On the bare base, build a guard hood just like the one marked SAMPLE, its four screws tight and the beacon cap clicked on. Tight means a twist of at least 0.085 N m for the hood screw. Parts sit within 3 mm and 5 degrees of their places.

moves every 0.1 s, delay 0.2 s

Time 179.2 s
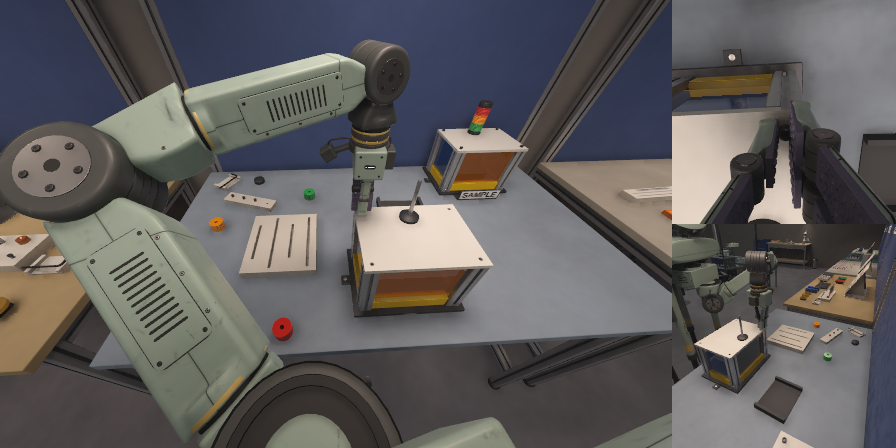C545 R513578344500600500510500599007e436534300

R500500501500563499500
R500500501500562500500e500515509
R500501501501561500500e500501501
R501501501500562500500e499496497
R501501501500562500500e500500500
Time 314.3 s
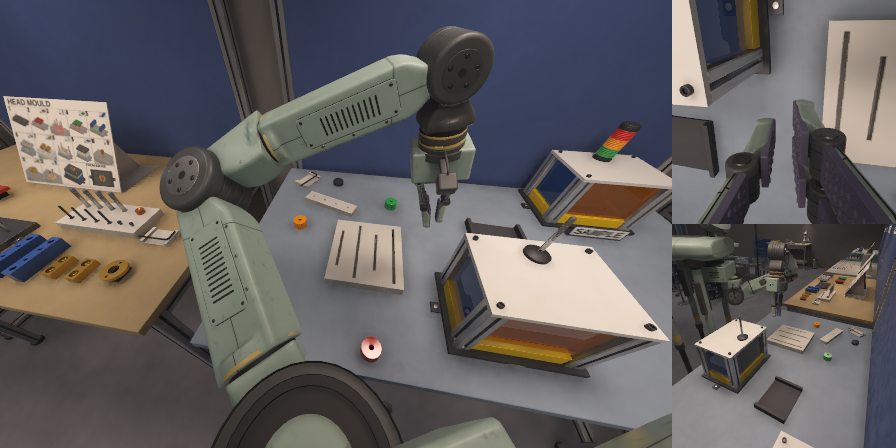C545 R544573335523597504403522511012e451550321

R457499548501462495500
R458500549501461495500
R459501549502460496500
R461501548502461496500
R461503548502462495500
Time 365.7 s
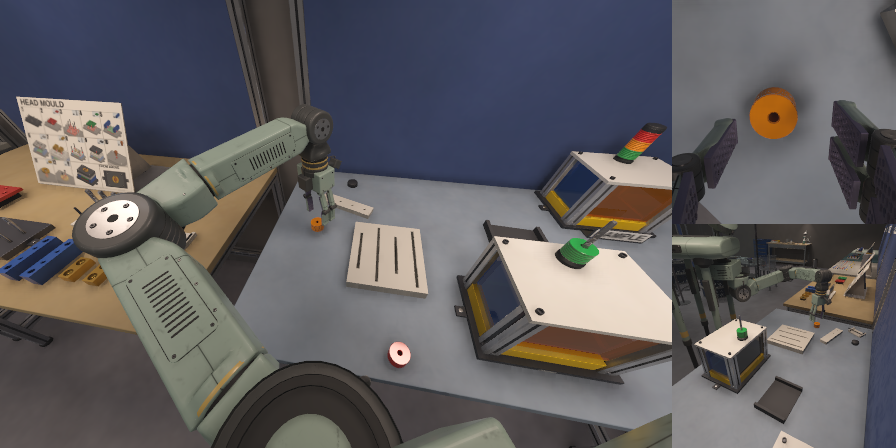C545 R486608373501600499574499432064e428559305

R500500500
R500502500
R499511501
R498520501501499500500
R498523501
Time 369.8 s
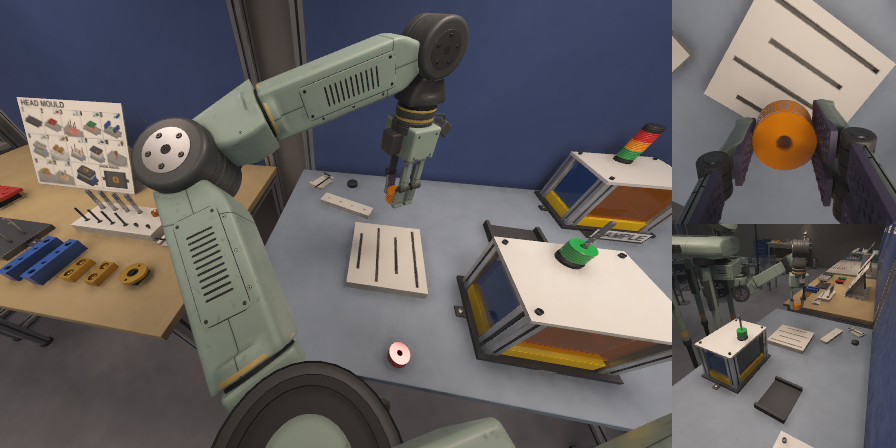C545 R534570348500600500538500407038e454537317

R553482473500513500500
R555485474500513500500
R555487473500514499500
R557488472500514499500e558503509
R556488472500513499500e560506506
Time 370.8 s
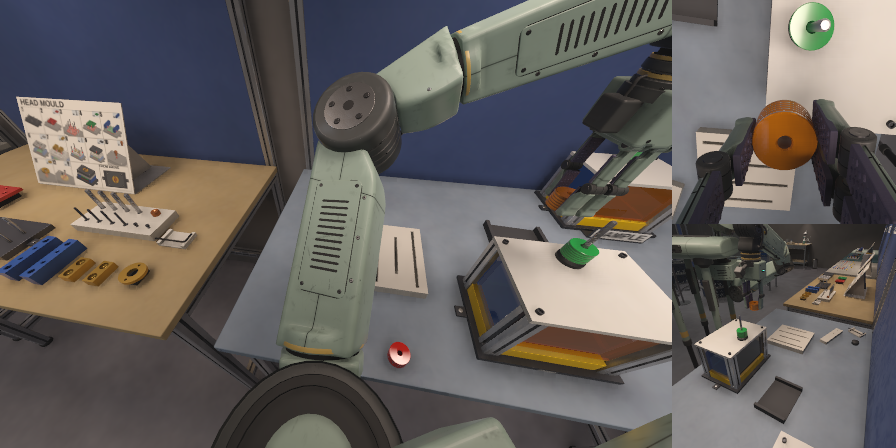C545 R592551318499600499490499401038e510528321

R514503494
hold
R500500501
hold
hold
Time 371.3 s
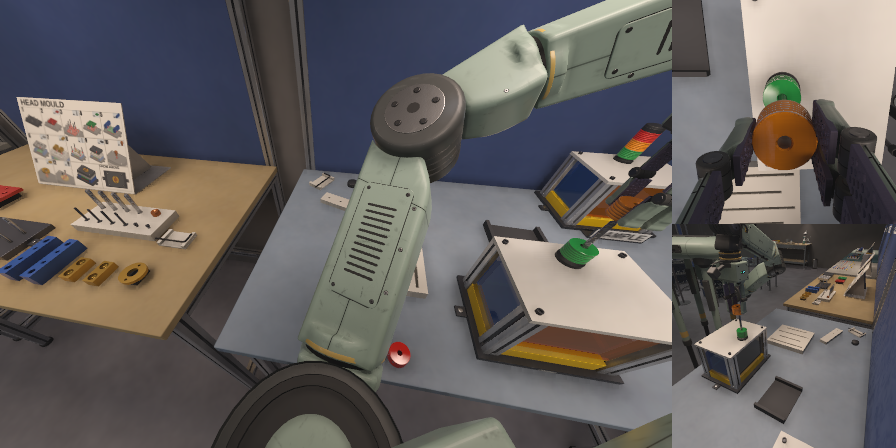C545 R605550312500600500479500402038e523527317

hold
R500503501
R501506501500500501500
R501508502
R500508501
R500508501
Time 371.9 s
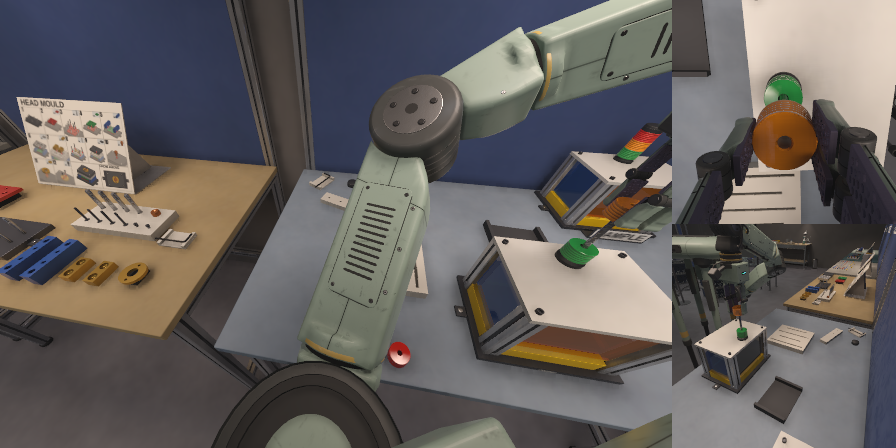C545 R605551312500600500479500402038e523528317

R500507500
R500505501
hold
hold
hold
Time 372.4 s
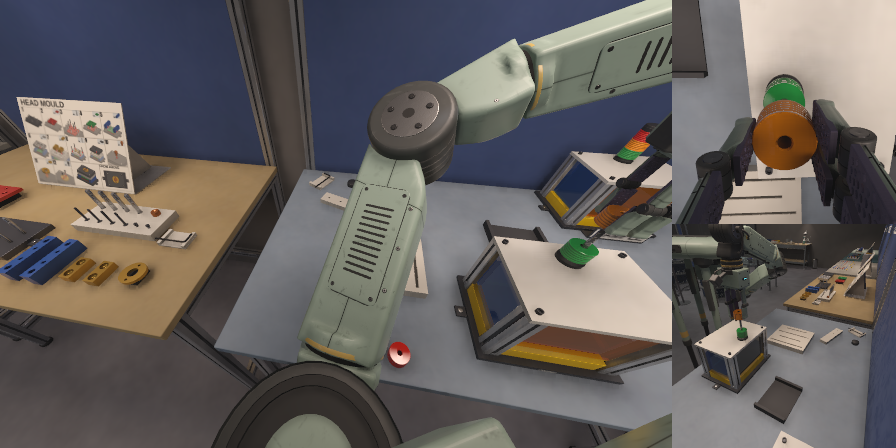C545 R605555312499600500479500402038e523529318

R501517500
R501533500
R501534500499500500500
R501523500499500500516
R500512500
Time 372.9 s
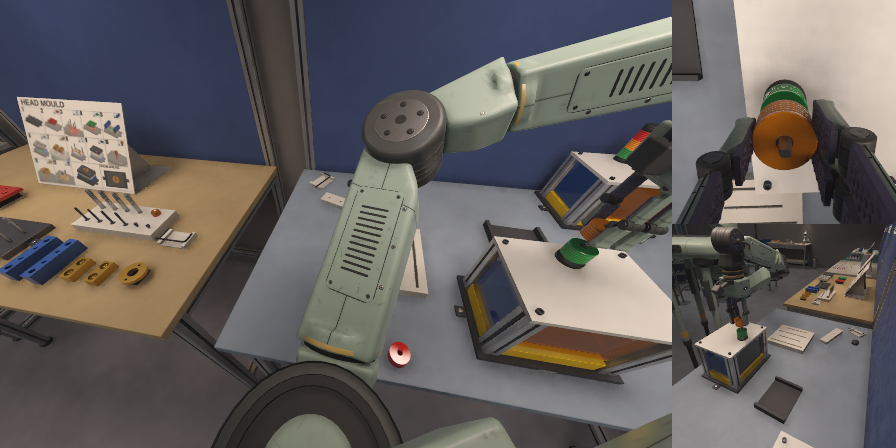C545 R605564312499600500479500402038e521532321

hold
hold
hold
hold
hold
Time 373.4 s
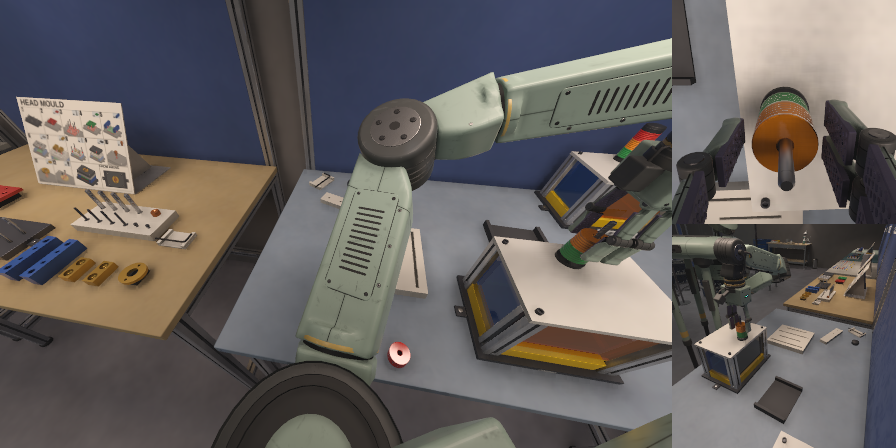C545 R605568312499600499479499402054e520535323

hold
R500483500
R500466500
R499461499
R499468499
R499481500
hold
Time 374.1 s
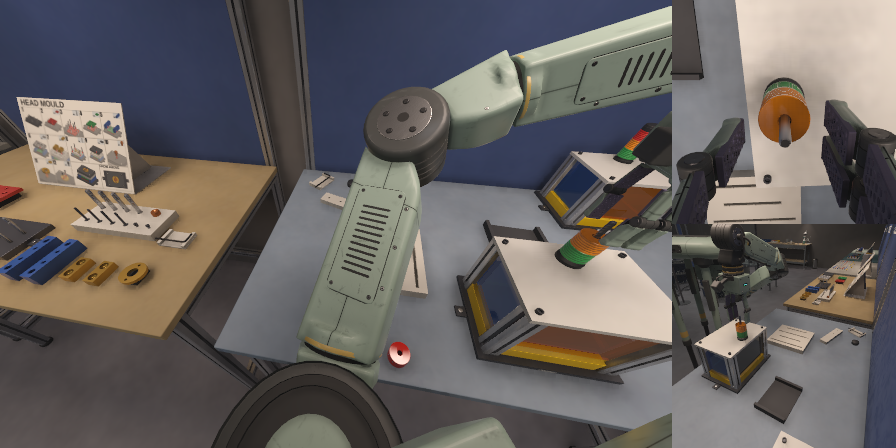C545 R605557312499600499479499402054e522530319

hold
hold
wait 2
B498497498
B494492495
B489485492
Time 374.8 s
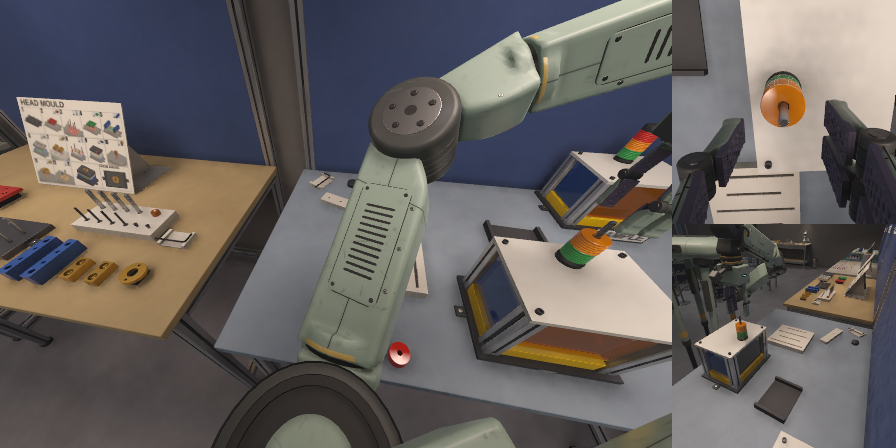C545 R605553312499600499479499402054e523528317

B485479490
B481474487
R501500500 B478470484
B476466482
B473462481
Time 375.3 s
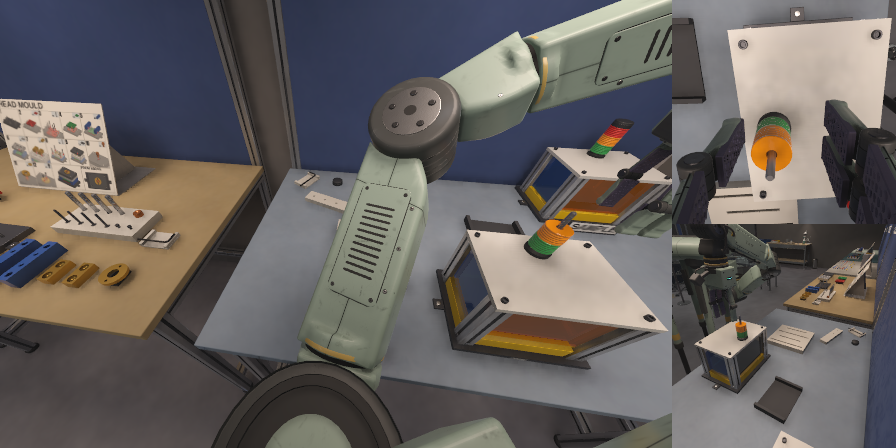C545 R605553312499600499479499402054e525528317

B471460480
B470460479
B468459478
B469460478
B470459478
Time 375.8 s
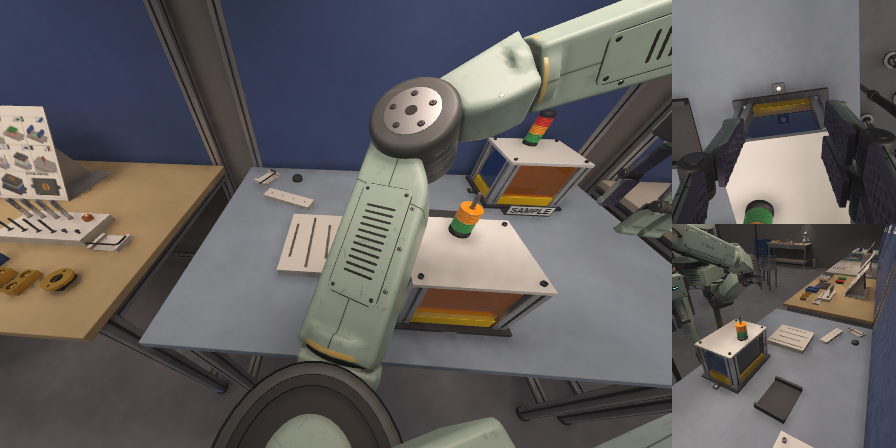C545 R605552312499600499479499402054e523528317

B472461480
B475465482
B477469484
B480473485
B484477488
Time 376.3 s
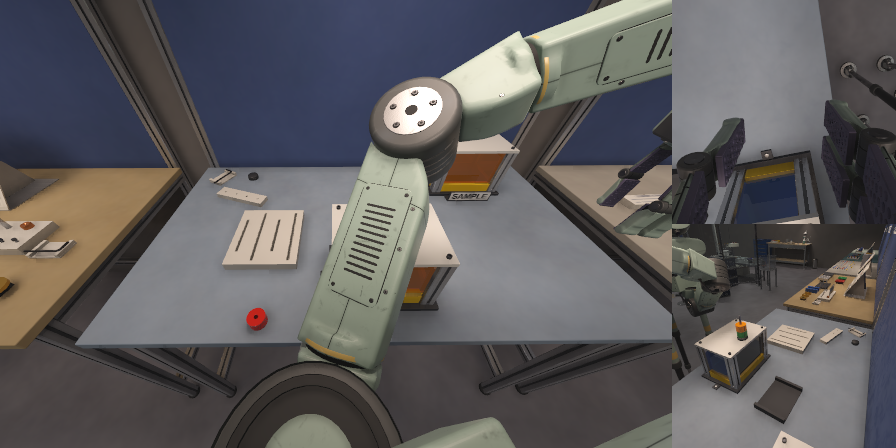C545 R605553312499600499479499402054e523528317

B488483491
B492489495
hold
hold
hold
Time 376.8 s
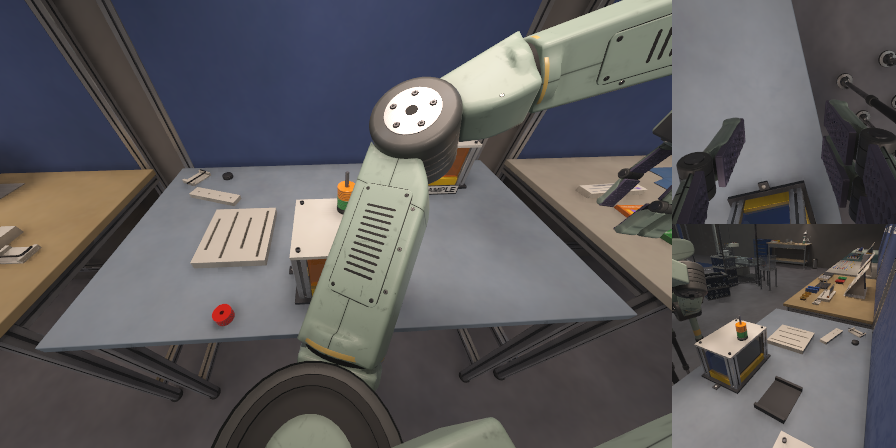C545 R605553312499600499479499402054e523528317

R483504495500496500510
R467510489500493500500
R453514487500490500500
R448516487500489500500
R444518486499488501500e449513515
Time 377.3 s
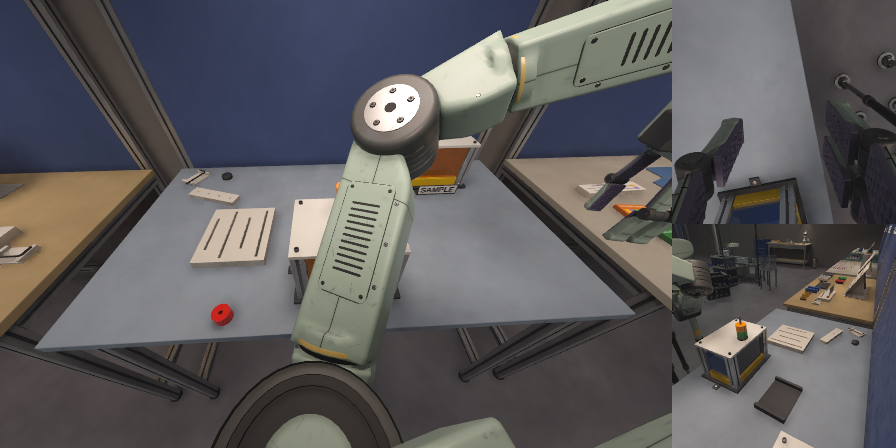C545 R600554311499600500483500401056e515528320

R443517486499488501500e452520514
R443518486499488500500e448517508
R442518485499488501500e444512501
R441518485499487501500e443511496
R442518486499488501500
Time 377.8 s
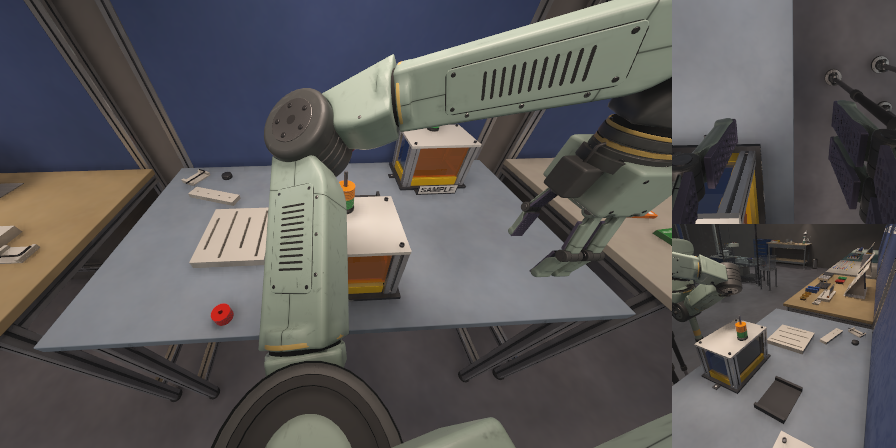C545 R570563303500600500505500400064e488534326

R442519485499488501500e440509484
R443519485499488501500e440511479
R443520486499487501500
R444519489499488501500
R443518494499488501500e440523463
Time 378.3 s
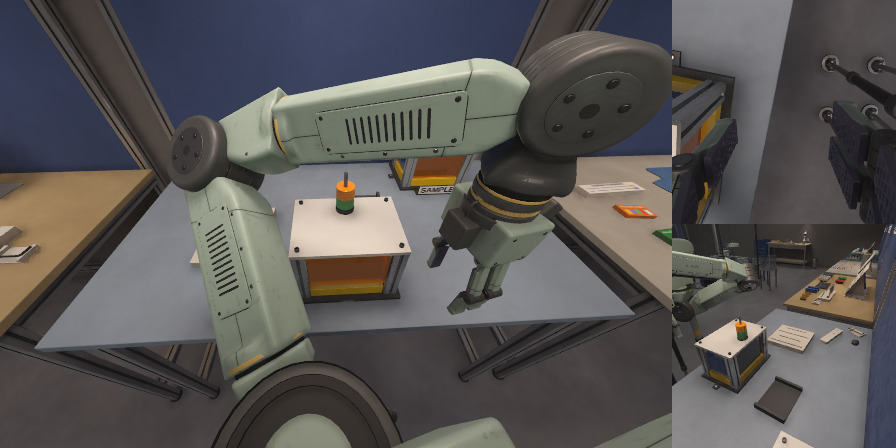C545 R539574295501600500527500404064e456540319

R442517498499487501500e436518446
R441517501500487501500e441524440
R442517504500488501500e447525431
R443516507499489501500e453515415
R441515508499488502500e462504401
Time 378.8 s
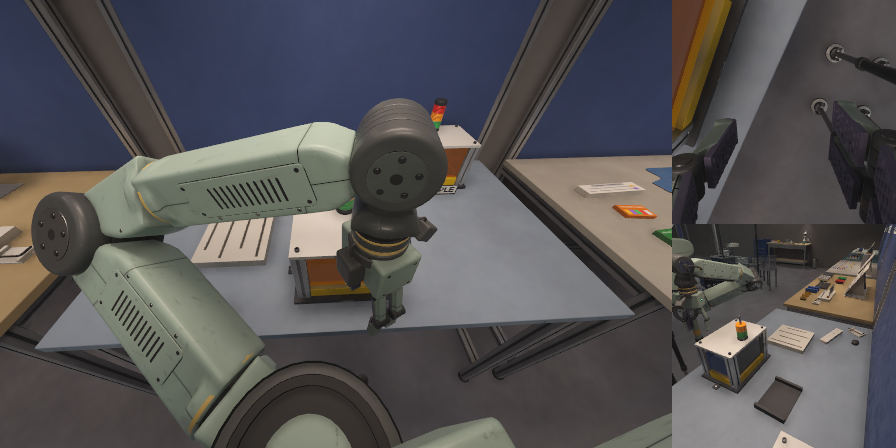C545 R509583293501600500549500413064e423553297

R440515509500488501500e477498396
R441517510500488501500e492492402
R443518510501488501500e505485412
R442519510501487501500e512485426
R441518509501488501500e510500449
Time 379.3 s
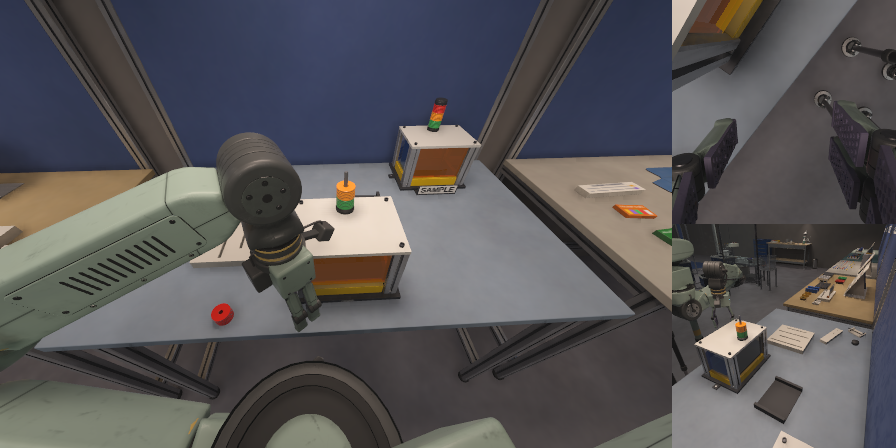C545 R478592297501600499566498425064e407557248

R441518510501488501500e508505462
R442517510501488501500e509500470
R443517509501488502500e507501478
R456519507500491501500
R474521505500494501500
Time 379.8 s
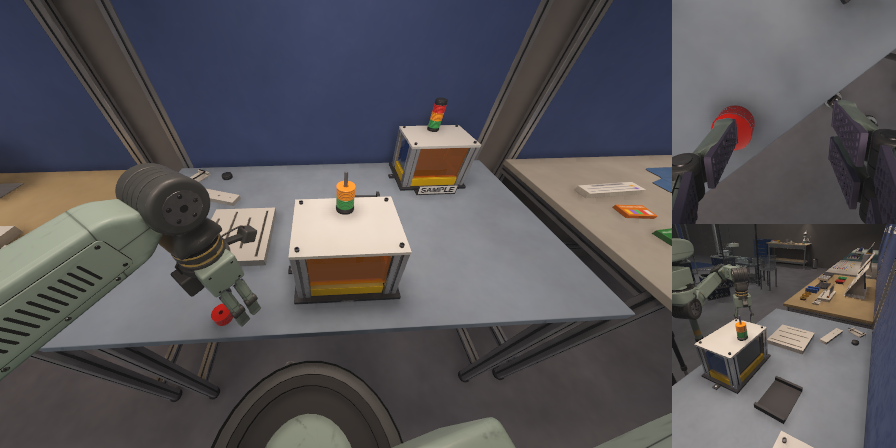C545 R448602302501600499581499442064e412555220

R488515503
R496505501
hold
hold
hold
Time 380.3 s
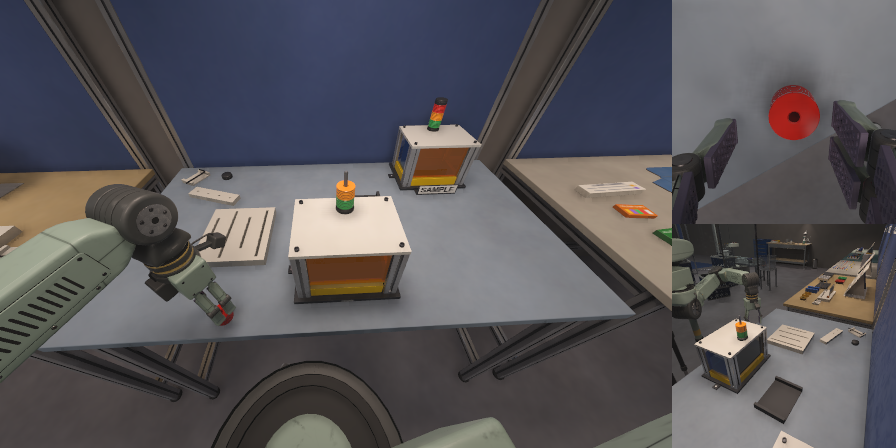C545 R435609304500600499587499450064e412558217

hold
R501500500
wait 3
R504510499
R507520498
R505523498501500500500
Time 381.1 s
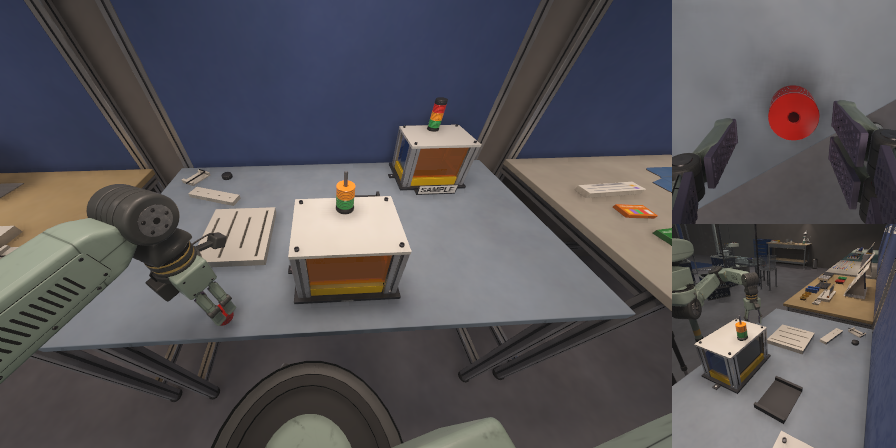C545 R435609304500600500587500450064e412558217

R502519499
R501511500
hold
hold
R500499500500500500462
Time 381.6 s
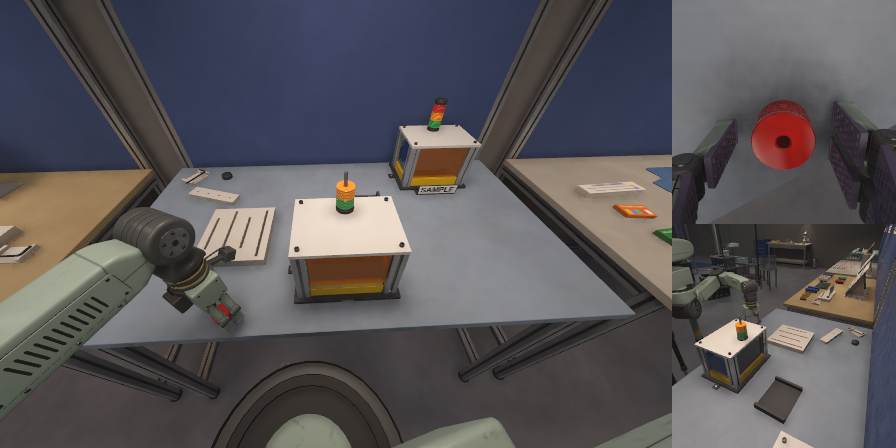C545 R437619303500600500587500450064e411562217

hold
hold
hold
hold
hold
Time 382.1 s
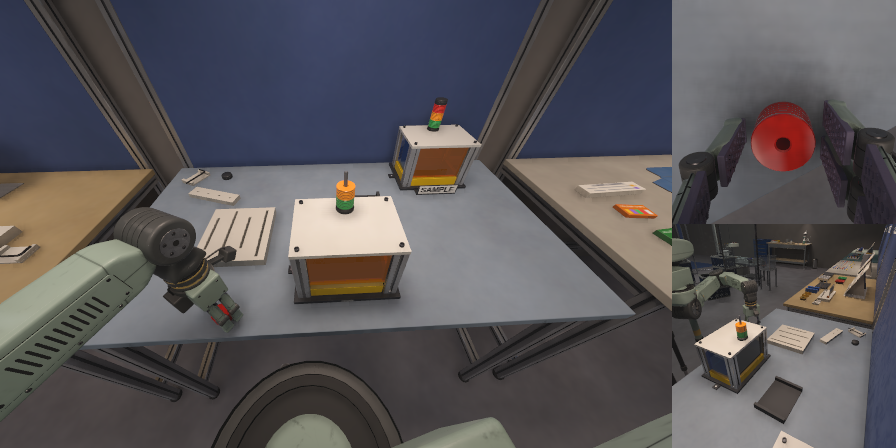C545 R437619303500600500587500450048e411562217

hold
hold
R500498500
R499488499
R499477499
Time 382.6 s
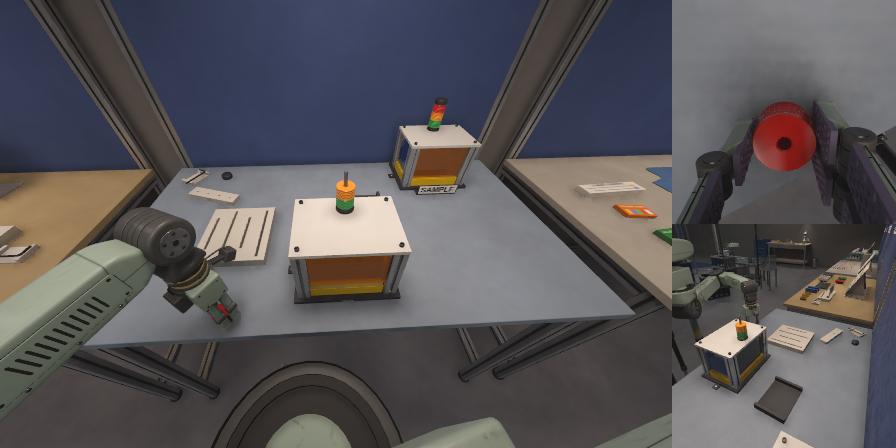C545 R437619303500600500587500450038e411562217

R499473500
R500477500
R500486500
hold
R500500500
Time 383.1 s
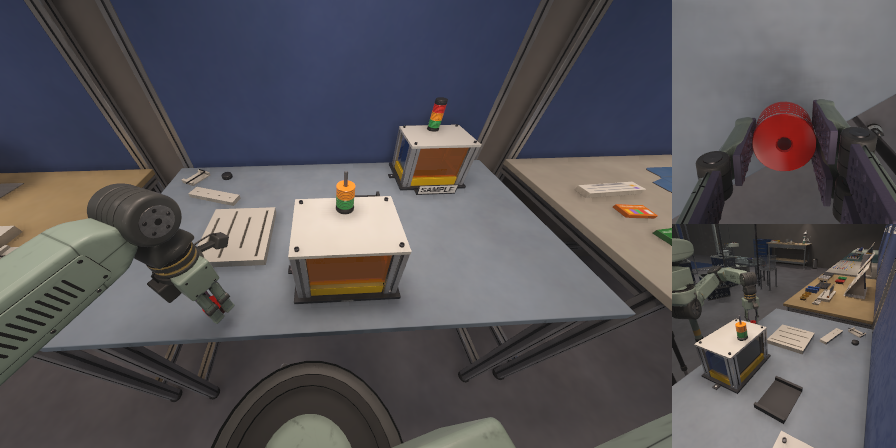C545 R437608303500600500587500450038e412558217

hold
R502498501
R509487507500502500500
R517474513500504500500
R525463517500506500500
R529456519500507500500
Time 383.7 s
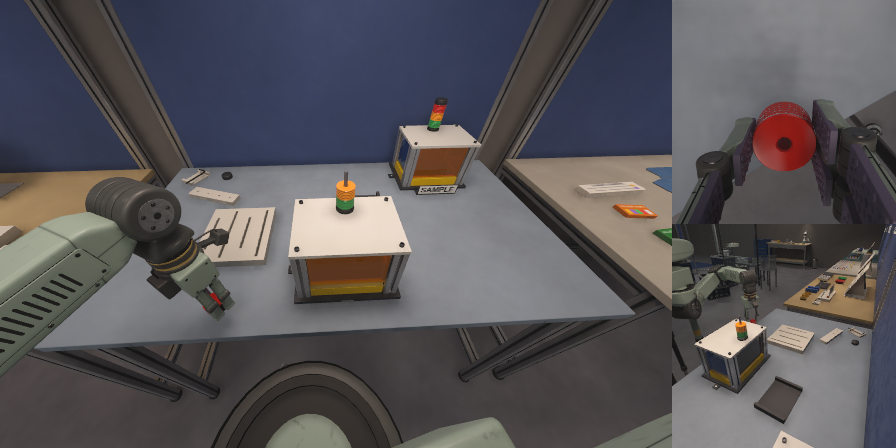C545 R438606304500600500586500450038e412556219

R530455519499508500500
R531455520499508499500
R532454521500508499500e502482543
R532454521500508500500e504484546
R533456522500508500500e510480545
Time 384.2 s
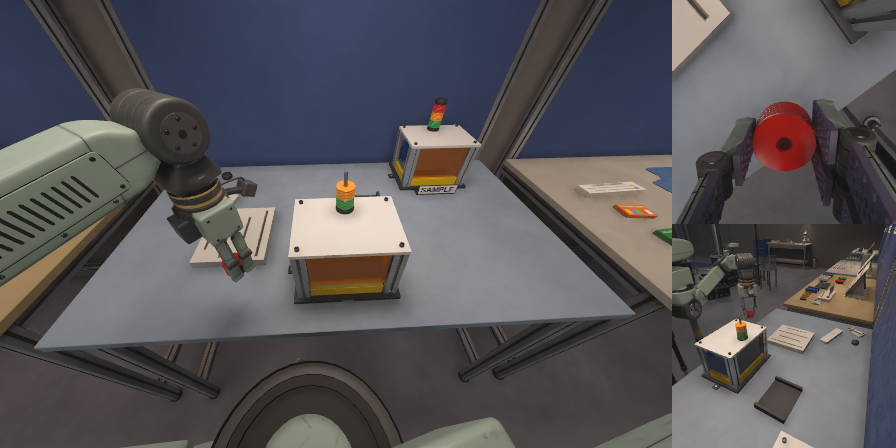C545 R453583314500600500579500438038e413541236

R534460524500508500500e516475541
R538464528500509500500e520474544
R541470531500509500500e519486555
R544477533500509499500e522491557
R547481535501510499500e526495560
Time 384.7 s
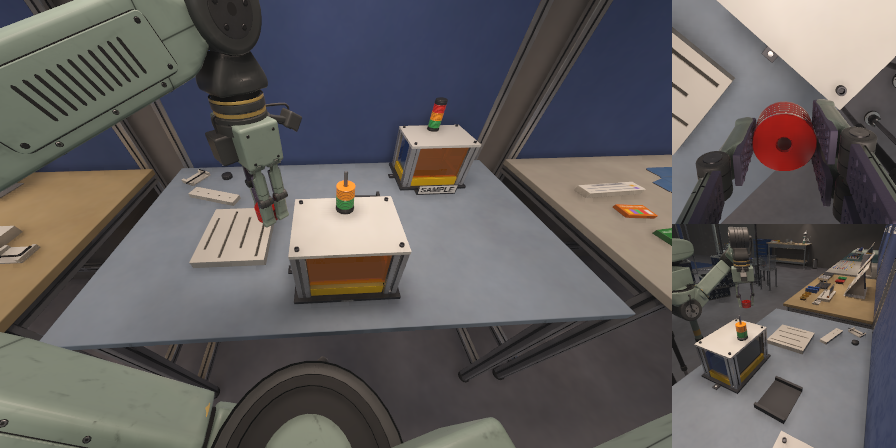C545 R472560327499600499568500427038e420530260

R547485534501510500500e529498557
R546489531501510500500e532496549
R537495524501508500500
R524500516501505500500
R511502508
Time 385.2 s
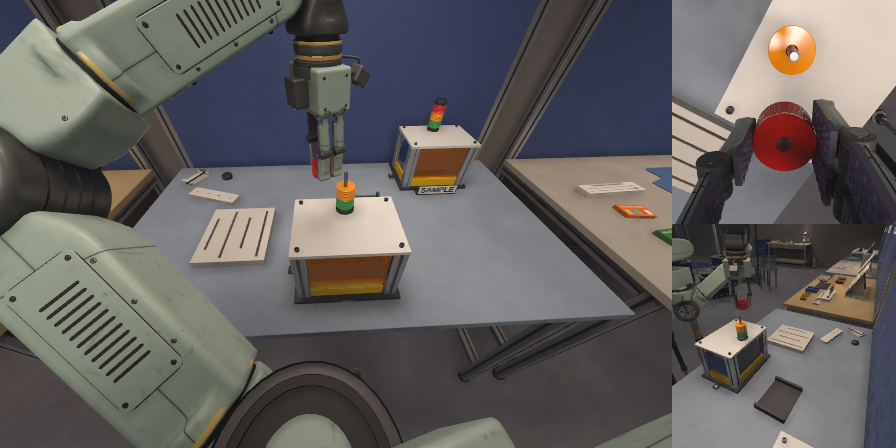C545 R496550344500600499554499416038e434526290

hold
R500500501
hold
hold
R504502500
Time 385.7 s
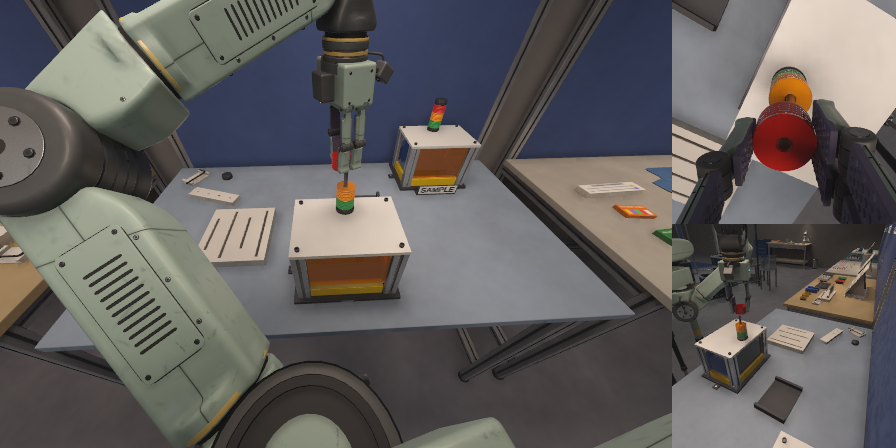C545 R502550348500600500550500414038e439525295

R507503499
R506503499
hold
R500500500
hold
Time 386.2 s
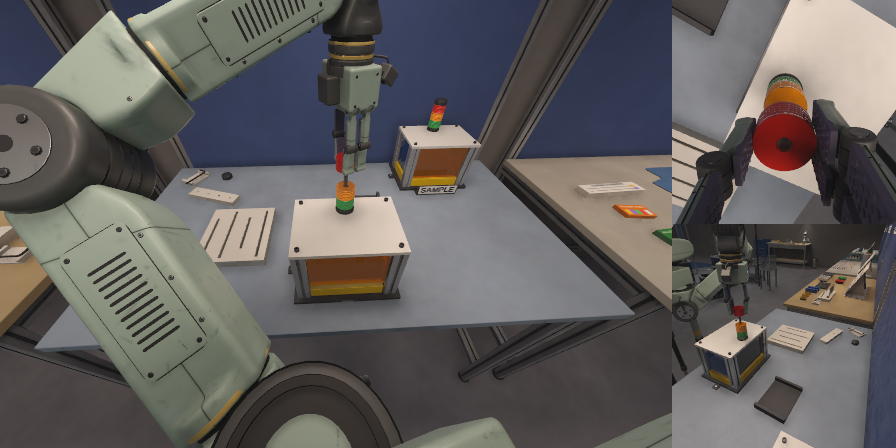C545 R504551348500600500550500414038e440525296

R500500500
R500503500
R500507500499500500500
R500509500
R501508500
R501505501
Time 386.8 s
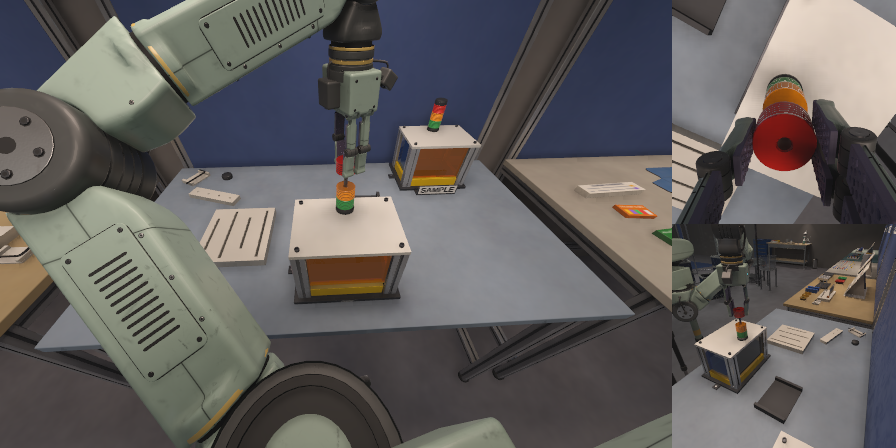C545 R504553348500600499550499414038e439526296

hold
hold
R500508500
R500516500500500500500
R500517500
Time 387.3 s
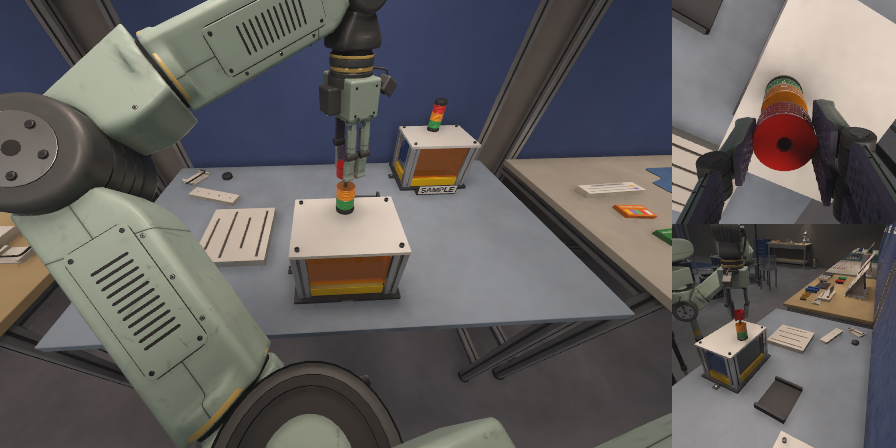C545 R505555348499600499550499414038e439527297

R500512500500500500516
hold
R500502500
hold
hold
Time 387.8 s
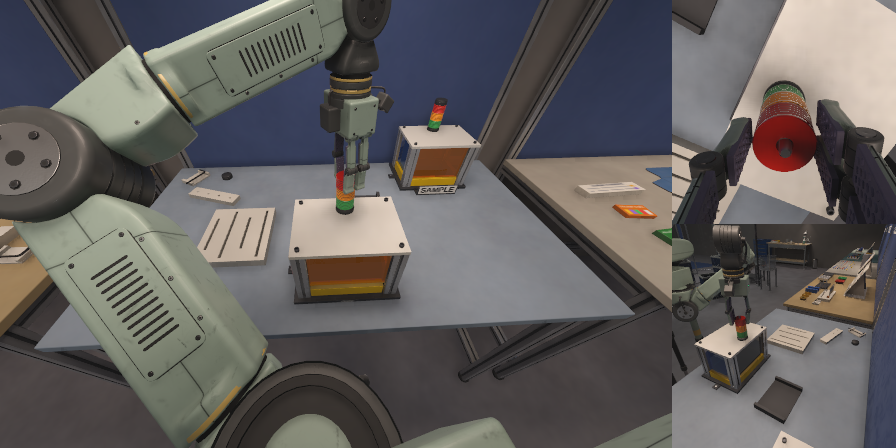C545 R504561348499600499550499414048e437529297

hold
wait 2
R500485500
R500470499
R500465499
R499470500e510491502
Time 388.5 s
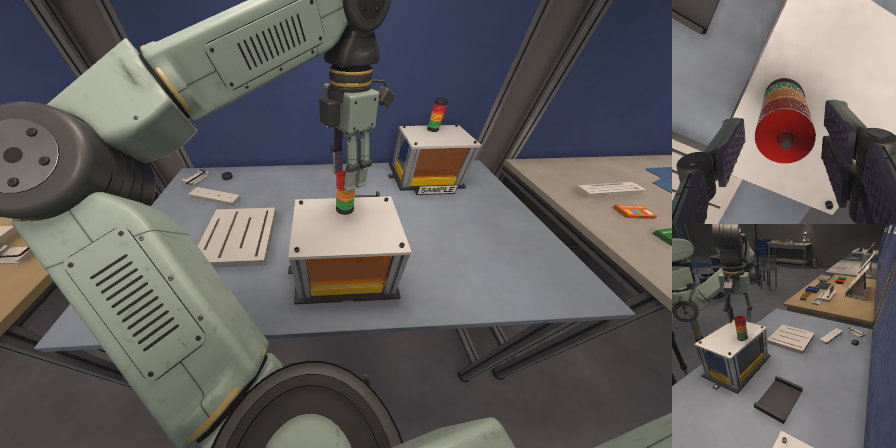C545 R504557348500600499550499414054e438528296

R499482501e507497503
hold
R500500500
hold
hold
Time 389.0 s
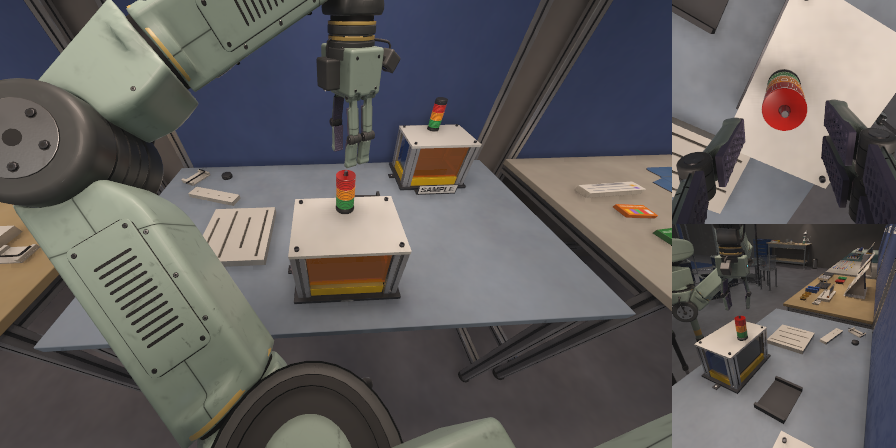C545 R504547348499600499550499414054e441524297

B502503500
B507508499
B513515499
B518522499
B523528499
B526532499
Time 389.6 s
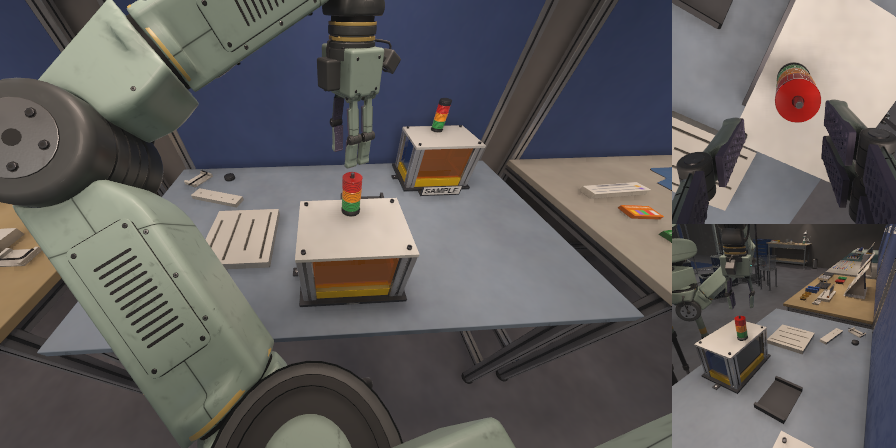C545 R504547348499600499550500414054e443524296

B529536499
B532539499
B534541499
B534541499
B533541498
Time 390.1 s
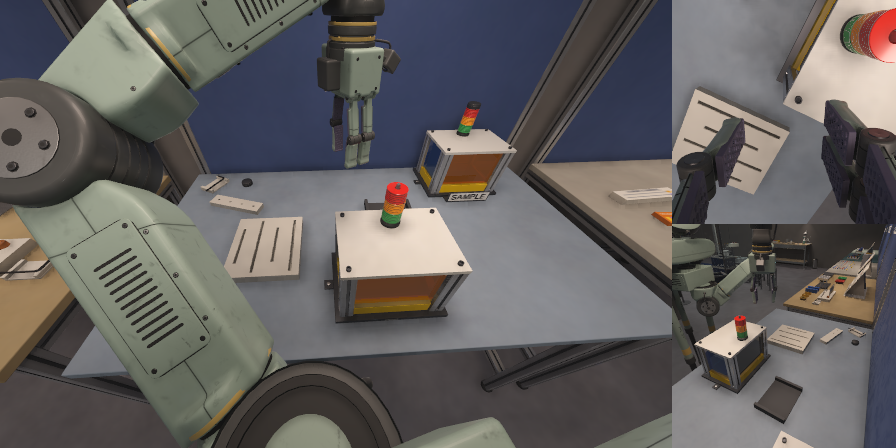C545 R504547348499600499550499414054e444524296

B532539498
B531537499
B528534499
B525530499
B521525499
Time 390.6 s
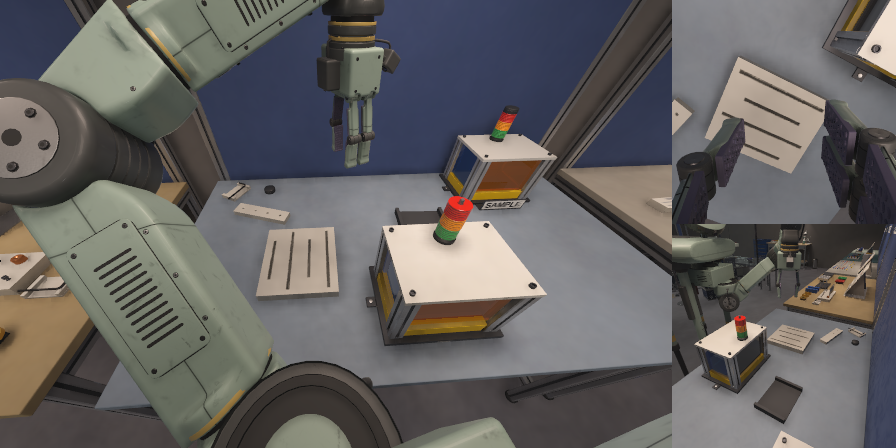C545 R504547348499600499550499414054e444524296

B516519499
B511514499
B505507500
hold
hold
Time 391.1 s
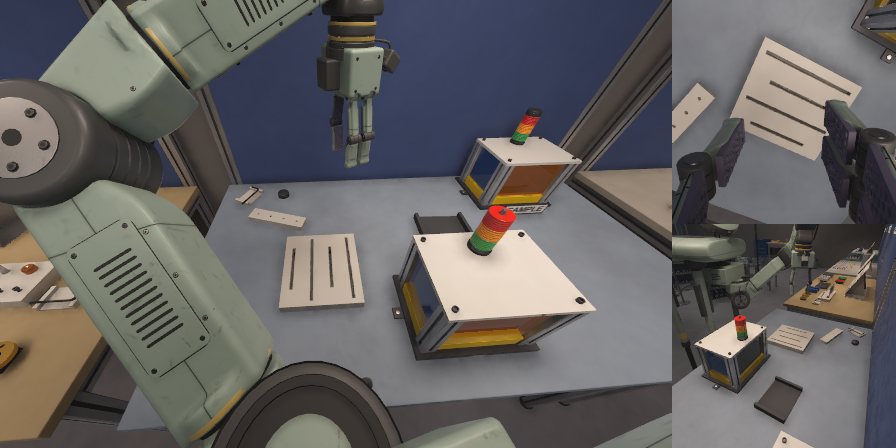C545 R504547348500600499550499414054e442524297

hold
hold
hold
hold
R491510512500495500510
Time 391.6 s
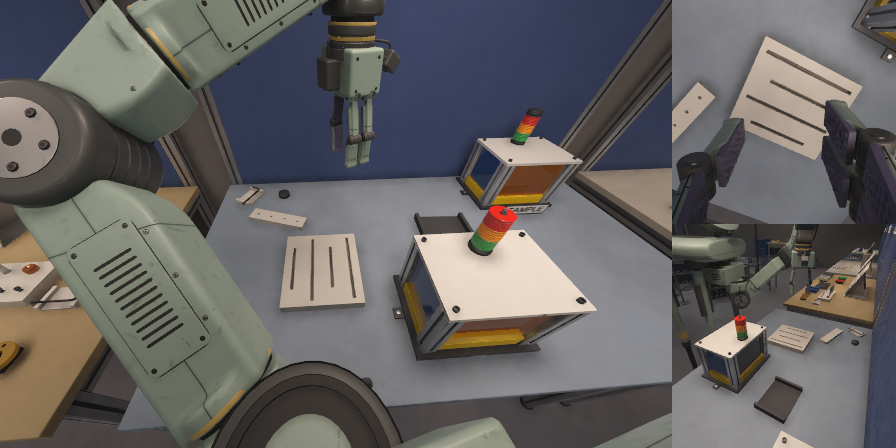C545 R504547348499600499550499414054e442524297

R480521525500489500500
R472530534500485500500
R470533537500483500500
R470534537501483500500
R469534538501483500500
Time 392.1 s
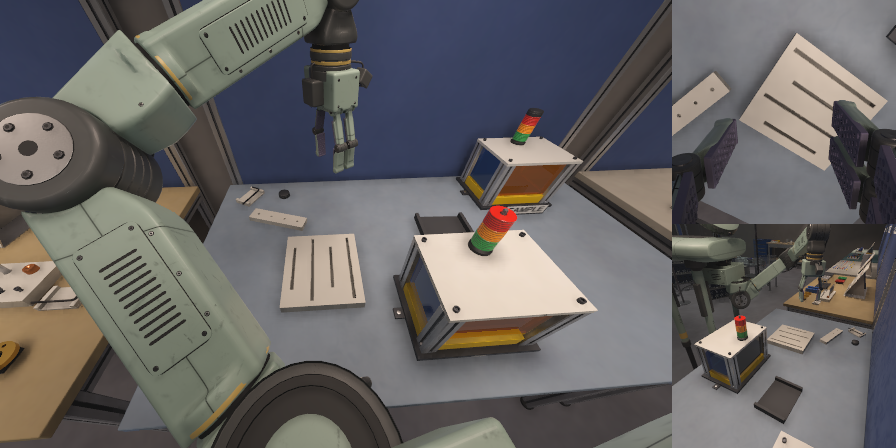C545 R495556359500600498564499423064e439528298

R469534539501482500500
R469534540501482500500
R469535539501482500500
R468538539501482501500
R468538539502482501500
